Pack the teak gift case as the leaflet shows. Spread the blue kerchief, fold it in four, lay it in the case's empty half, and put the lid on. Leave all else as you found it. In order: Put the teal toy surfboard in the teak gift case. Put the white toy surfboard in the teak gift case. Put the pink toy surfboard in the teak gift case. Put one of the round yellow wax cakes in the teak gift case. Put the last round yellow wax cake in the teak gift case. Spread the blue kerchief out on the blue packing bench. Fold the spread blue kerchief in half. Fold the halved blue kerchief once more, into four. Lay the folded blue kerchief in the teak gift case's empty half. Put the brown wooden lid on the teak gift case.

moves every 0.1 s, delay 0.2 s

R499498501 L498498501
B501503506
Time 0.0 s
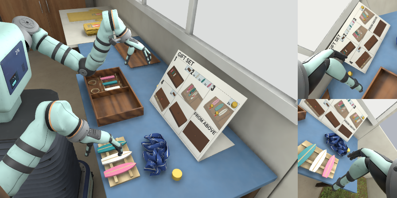C538 R468630349500600500599500513080t513490603i518589604m503589605e403617293 L491605451500600500401500487080t513510603i518411604m503410605e428620466

B504511521
B507521538
B508528549
B509530553
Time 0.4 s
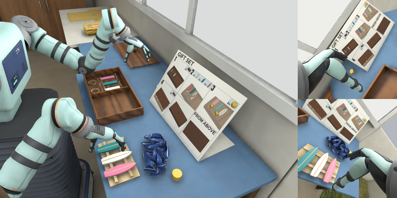C538 R474631365500600500598500521080t513490603i518589604m503589605e412617302 L488605467500600501402500479080t513510603i518411604m503410605e426620476

B508527547
B506519533
B503508515
hold
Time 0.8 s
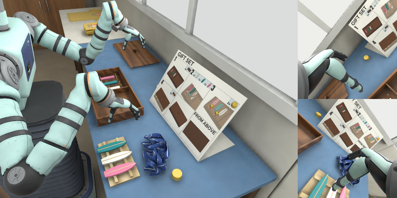C538 R481630392500600499595500533080t513490603i518589604m503589605e428617322 L482606496500600499405500467080t513510603i518411604m503410605e418620496

hold
hold
hold
hold
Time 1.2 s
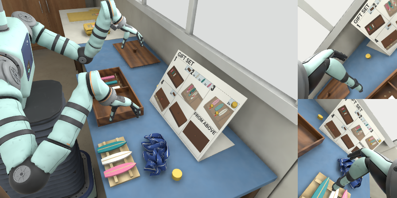C538 R481630390500600500594500533080t513490603i518589604m503589605e428617322 L482605494500600500406500467080t513510603i518411604m503410605e418620496

hold
hold
hold
hold
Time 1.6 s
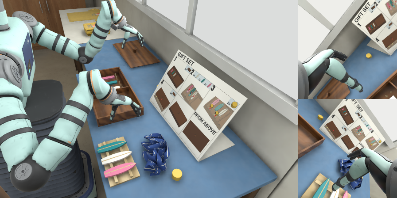C538 R481630391500600500594500533080t513490603i518589604m503589605e428617323 L482605495500600500406500467080t513510603i518411604m503410605e418620497

hold
Le500496520
Le500491539
L498498501e499485548
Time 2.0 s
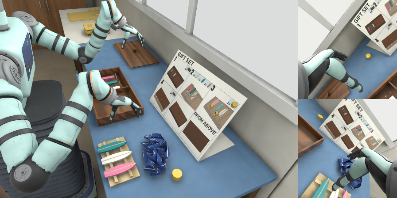C538 R481630391500600500594500533080t513490603i518589604m503589605e428617323 L482605494500600500406500467080t513510603i518411604m503410605e418620500

Le498478551
Le496471550
Le495466546
Le494462540
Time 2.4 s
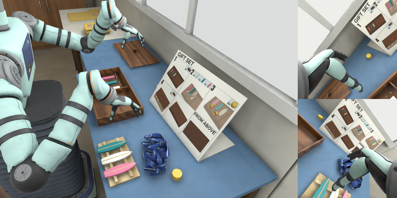C538 R481630391500600500594500533080t513490603i518589604m503589605e428617322 L482605494500600501406500467080t513510603i518411604m503410605e417611521

L498498501e493463532
L498498501e495477518
hold
hold
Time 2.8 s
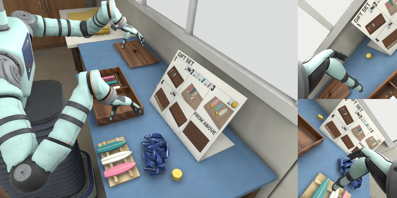C538 R481630391500600500594500533080t513490603i518589604m503589605e428617322 L482605495500600501406500467080t513510603i518411604m503410605e414596534

hold
R498500499500496500500 L496500506
R496502498500491500500t500502501i500498501m500497500 L493501511500501500500
R495503498500487499500t500506502i500496501m500498500 L491502516500502500500
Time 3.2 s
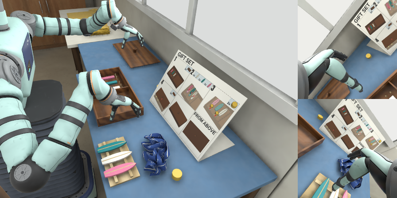C538 R481631391500600500594500535080t513490603i518589604m503589605e427617322 L481605495500600500406500467080t513510603i518411604m503410605e413597535

R494504498500484500500t500502501i500498501m500498500 L490503519500503500500t500498501i500502501m500503500
R494505497500483500500 L488505523500503500500t500496501i500503501m500502500
R494506496500482500500t500502500i500497500m500497500e488512502 L487506526500503500500t500487503i500508503m500505501
R494506497500482500500t500503501i500497501m500499500e490512503 L486506527500503500500t500496501i500502501m500501500
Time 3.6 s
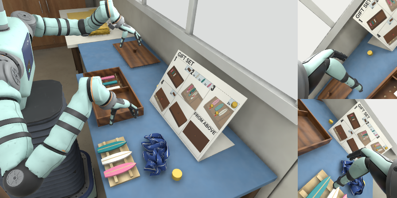C538 R479634389500600500581500559080t513493604i518586605m503587605e422621321 L477608505500600500404500471080t513507604i518413605m503413605e407600541

R494506497500482500500t500514503i500492502m500495501 L486506527500503500500i500501500m500502500
R494506496500482500500t500502500i500499500m500499500 L486506528500503500500t500501500m500500499e479512513
R494506496500482500500t500508501i500495501m500497500 L486505528500503501500t500492501i500503500m500503500e479512512
R494506497500482500500t500494498i500504498 L486506527500503501500t500501500i500498499m499500500
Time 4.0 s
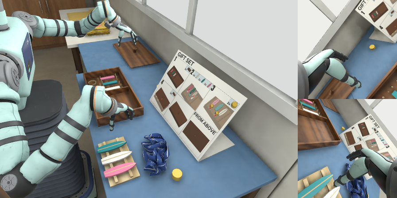C538 R477637388500600500564500577068t513501606i518580607m503584606e417625322 L472611515500600500403500476075t513504605i518418606m503415605e397605548

R494506496499483500500t500499499i500499499m500496500 L486506527500503500500t500495501i500498500m500502501
R494505496499482500500m500496500 L486505527500503500500t500504499i500493498m500502500
R494505496500482500500t500502500i500496500m500495500e501503503 L486505527500503500500t500501499i500497499m500504500
R494506496500483500500t500503500i500496500m500495500 L487506527500503500500i500500499
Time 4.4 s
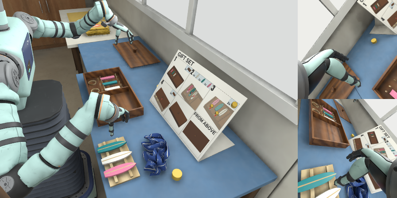C538 R474640386500600500540500592068t513499605i518580606m503580605e416626321 L466614527500600499402500480070t513500606i518418606m503417606e387608553

R494506497500482500500i500496500m500496500 L487506527500503500500t500499499i500503500m500504500e481509505
R495506496500482500500i500497500 L486506526500504500500t500498500i500503500e481509504
R495506496500482500500t500502500i500496500m500496500 L486506526501504500500t500498500i500503500e481507504
R494506496499482500500i500496500m500495500 L486506527501503500500t500498500i501500500e482506504
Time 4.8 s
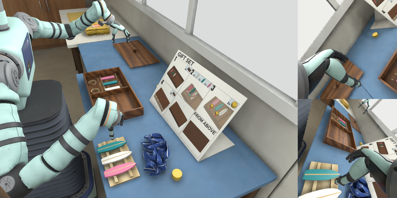C538 R472644384500600500510500599060t513502605i518575606m504575605e416627322 L459617541500600499401500487067t513500605i518420606m503421605e377612556

R494506496499482500500t500502500i500496500m500496500 L486506527500503500500t500491501i500504501m500503500e483506503
R494505496500483500500 L487506526500503501500t500500499i500500499m500502500e485505502
R494505496500483500500t500505500i500496500m500497500 L488505524500502501500t500498499i500502499m500504499
R494506496500483500500t500508500i500496500m500495500 L489504521500502500500t500499499m500503500
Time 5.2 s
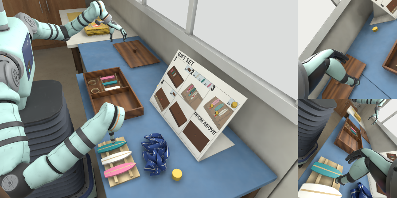C538 R470646382500600500486500599054t513504605i518571606m504571605e418626322 L454620551500600499400500491060t513496605i518423606m503423605e369615558

R495505496500484500500t500500499i500499500m500499500 L491503517501502500500t500499500i500501500m500501500
R496503497500487500500t500509499i500492499m500495499 L493502512501502500500t500488500i500508500m500504500
R497502498500491500500t500501500i500498500m500499500 L495501508500501500500t500499500i500503500m500501500
Rt500505500i500497500m500497500 L497500504
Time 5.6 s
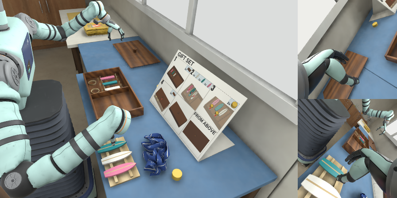C538 R468649381500600500461500592042t513511604i518565605m504566605e421624322 L450622559500600500400500495051t513491605i518427605m503427605e364616558

Rt500501500i500502500m500501500 L498499501t500505500
Rt500501500 Lm500499500
Rm500501500
hold
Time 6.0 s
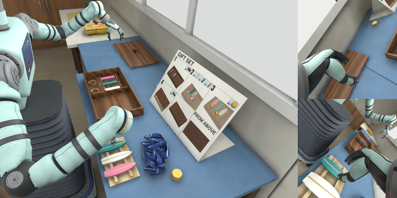C538 R468649381500600500460500592041t513513605i518566605m504567605e421624322 L450623560500600500400500494056t513495605i518426605m503426605e363616558

hold
R498498500 L499498500
L498497500
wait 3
R499508500
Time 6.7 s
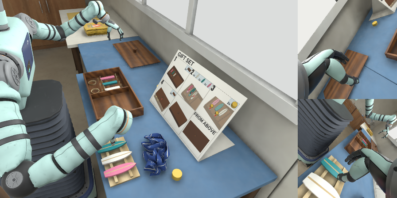C538 R468649381500600500460500592041t513513605i518566605m504567605e421623322 L449622560500600500400500494056t513495605i518426605m503426605e363615558

R498518500499500500500e496513508
R498520500e495515509
R499518499e496513508
R499516499500500500500e496511507
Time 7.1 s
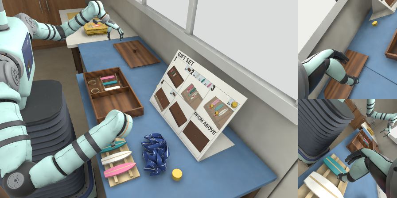C538 R467656381500600500460500592041t513513605i518566605m504567605e419628325 L449622560500600500400500494056t513495605i518426605m503426605e363615558

R498513500
R499507500
hold
hold
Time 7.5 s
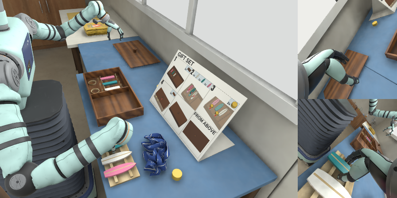C538 R467662381500600500460500592041t513513605i518566605m504567605e417632327 L449622560500600500400500494056t513495605i518426605m503426605e363615559

Rt500503500i500497500m500497500
Rt500505500i500492500m500492500
Rt500505500i500490500m500490500
Rt500505500i500495500m500495500
Rt500501500i500499500m500500499
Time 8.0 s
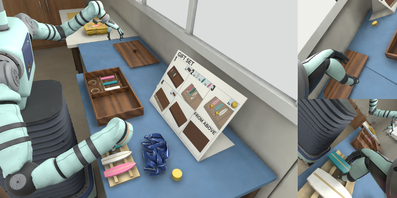C538 R467662381500600500460500592033t513516605i518561605m504562605e417632327 L449622560500600500400500494056t513495605i518426605m503426605e363615559

Rt500506499i500499500m500500499
Rt500508498i500497499m500499499
Ri500496499m500498500
Rt500507499i500494499m500496500
hold
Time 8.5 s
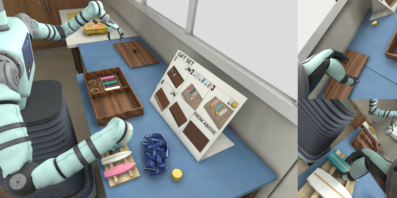C538 R467662381500600500460500592030t513517604i518560605m504560605e417632327 L449622560500600500400500494056t513495605i518426605m503426605e363615559

Rt501507499
R499497500
R499487500
R499476501
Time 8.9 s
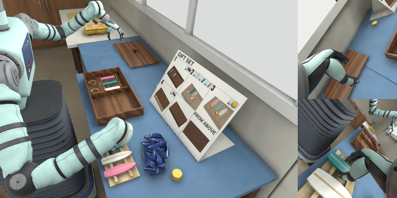C538 R467662381500600500460500592030t513516604i518559605m504559606e417631327 L449622560500600500400500494056t513495605i518426605m503426605e363615559

R499467502
R498463505e514480493
R497465514e517484498
R496471524e520489504
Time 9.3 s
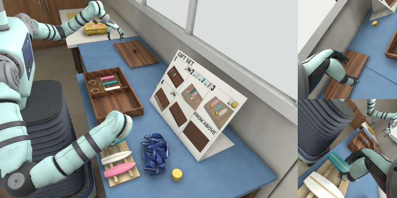C538 R467649382500600499460501592030t513517604i518559605m503559606e421624323 L449622560500600500400500494056t513495605i518426605m503426605e363615559

R494482537e522498514
R492492546e523507523
R491497550e523512528
R491499551e523513532
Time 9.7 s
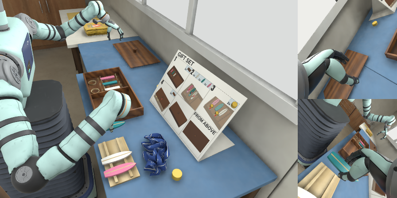C538 R465641397500600499460501592030t513517604i518559605m503559606e431622328 L449622560500600500400500494056t513495605i518426605m503426605e363615558

R491498552e523512535
R491498552e522511538 L499498499
R491499552e520510541
R491498551e517509542
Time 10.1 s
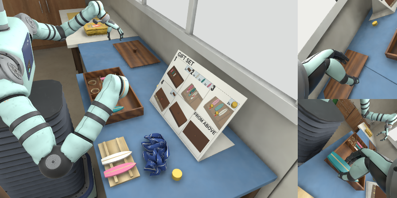C538 R461641420500600499460501592030t513517604i518559605m503559606e441626343 L449622560500600500400500494056t513495605i518426605m503426605e363615559

R491498551e515508544
R491499551501501500500e513507546
R491498551e510505547
R491498551e507503548
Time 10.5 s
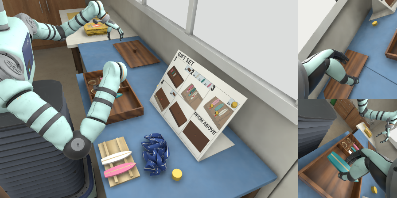C538 R458641440500600499460501592030t513517604i518559605m503559606e448629362 L449622560500600500400500494056t513495605i518426605m503426605e363615559

R491498551e504501548
R491498551e502499548
R491499552e499498548
R491500551e496497547
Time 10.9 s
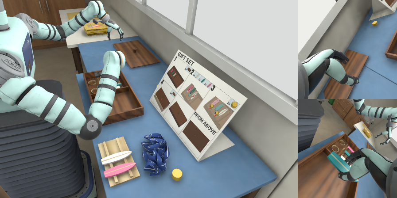C538 R454640463499600499461501592030t513517604i518559605m503559606e451629383 L449622560500600500400500494056t513495605i518426605m503426605e363615559

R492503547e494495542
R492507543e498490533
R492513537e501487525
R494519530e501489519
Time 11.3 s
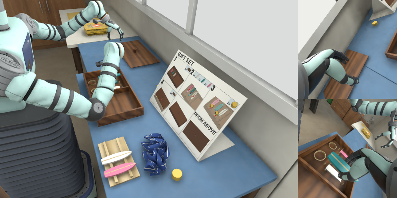C538 R450642487499600498461501592030t513517604i518559605m503559606e450625401 L449622560500600500400500494056t513495605i518426605m503426605e363615559

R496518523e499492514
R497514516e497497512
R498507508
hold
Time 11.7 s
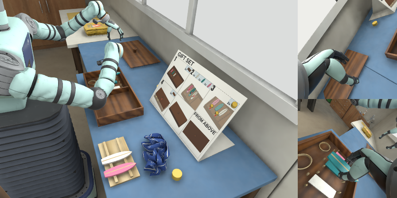C538 R448650498500600499461501592030t513517604i518559605m503559606e450621408 L449622560500600500400500494056t513495605i518426605m503426605e363615559

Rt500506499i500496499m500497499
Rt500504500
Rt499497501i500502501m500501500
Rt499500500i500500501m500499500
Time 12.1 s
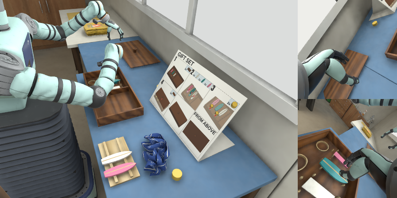C538 R448651499500600499461500592018t514524603i518554604m504556605e449622408 L449622560500600500400500494056t513495605i518426605m503426605e363615559

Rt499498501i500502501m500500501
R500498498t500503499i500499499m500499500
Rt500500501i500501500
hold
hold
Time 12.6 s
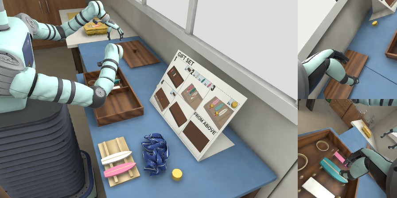C538 R448651499500600499461500592019t513524604i518555605m504555605e449622408 L449622560500600500400500494056t513495605i518426605m503426605e363615559

R499505497497499502500t500493500i500507500m500507500
R499512496495497503500t500497500i500502500m500503501
R499514496495497503500t500493500i500507500m500507501
R499514497496498503500t500492500i500508500m500508500
R499514498t500492500
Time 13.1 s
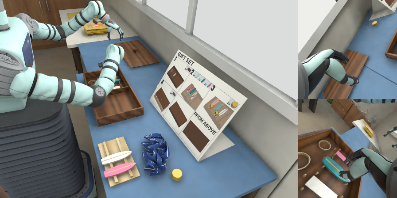C538 R448655498497600494458504591027t513520605i518559605m504559605e449622410 L449622560500600500400500494056t513495605i518426605m503426605e363615559

R499513498
R499508498
hold
hold
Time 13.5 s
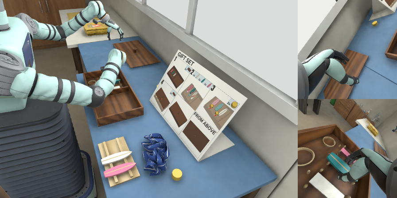C538 R448661497495599491457505590042t513512605i518567605m503567605e447623410 L449622560500600500400500494056t513495605i518426605m503426605e363615559

R499498499t500505500i500497500m500498500
Rt500507500i500492500m500492500
Ri500489500m500489500
Rt500505500i500495500m500495500
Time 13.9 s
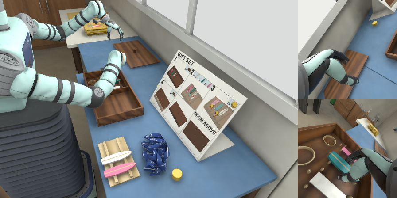C538 R448661497495600492457505590036t513515605i518564605m503565605e447623410 L449622560500600500400500494056t513495605i518426605m503426605e363615559

Rt500501500i500499500m500501500
Rt501507498i500498499m500501499
Rt501509498i500496499m500499499
Rt501507499
Ri499494499m500497500
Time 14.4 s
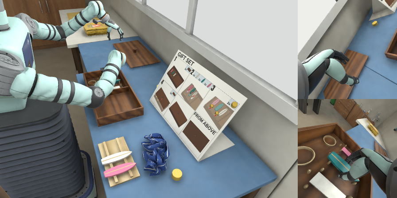C538 R448661497495600492457505590030t513518604i518561605m503561605e447623410 L449622560500600500400500494056t513495605i518426605m503426605e363615559

Rt500506499
hold
hold
R500496499501500500500
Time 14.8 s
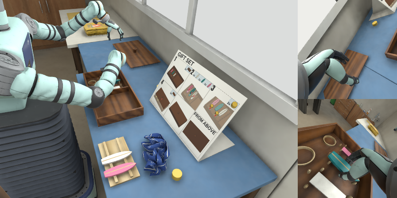C538 R448661497495600492457505590030t513517604i517560605m503560605e447623410 L449622560500600500400500494056t513495605i518426605m503426605e363615559

R500494499502501499500
R500495500505502499500
R500497500508503499500
R501499499508503499500
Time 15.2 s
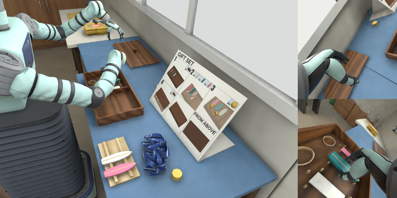C538 R448660498496600495458502591030t513517604i517560605m503560605e447624409 L449622560500600500400500494056t513495605i518426605m503426605e363615559

R501500499506502499500
R500503500
R499505500t500506499i500497499
R499503499t500502500i500499500m500499500
